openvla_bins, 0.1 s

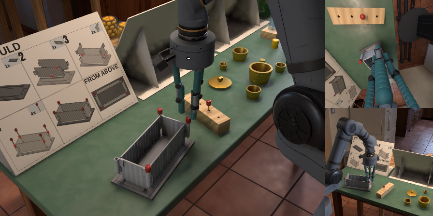R 70 3 857, 2 81 58, 97 12 -20, 28. Base. Camera 614, -2 -81 -58

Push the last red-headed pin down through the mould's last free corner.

136 120 138 128 128 128 57 128 128 128
